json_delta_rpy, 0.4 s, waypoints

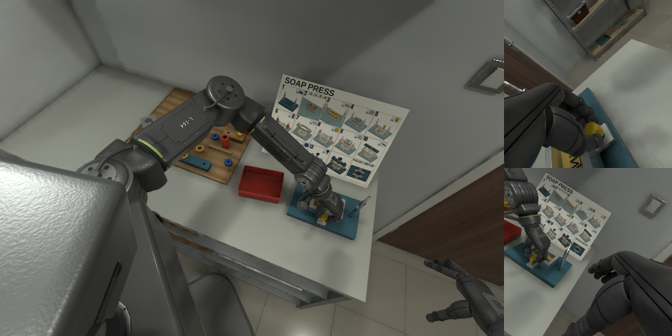R 542 -189 250, -10 26 -96, 72 68 12, 81, tips 13 -10 103, 18 89 104, 3 90 105, -11 90 102, -24 88 86. L 545 64 61, -3 -2 -100, -64 77 0, 13, tips 13 -25 105, 20 -50 105, 6 -52 105, -9 -36 47, -18 -35 43. Base. Camera 187 -57 753, 29 47 -83, 88 -47 4

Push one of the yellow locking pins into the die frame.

{"right": {"position": {"x": 0.2, "y": 0.0, "z": -0.1}, "thumb": {"thumb_x": -0.1, "thumb_y": 0.1, "thumb_z": 0.0}}, "left": {"position": {"x": 0.0, "y": 0.1, "z": -4.6}, "rotation": {"roll": -0.4, "pitch": 0.2, "yaw": 0.1}, "grip": 0.00, "thumb": {"thumb_x": 1.1, "thumb_y": -9.1, "thumb_z": -2.2}, "index": {"index_x": -1.2, "index_y": 6.1, "index_z": -2.0}, "middle": {"middle_x": 0.0, "middle_y": 2.5, "middle_z": -0.9}, "ring": {"ring_x": -0.2, "ring_y": -0.2, "ring_z": -0.4}, "little": {"little_x": 0.6, "little_y": 1.0, "little_z": 1.0}}}
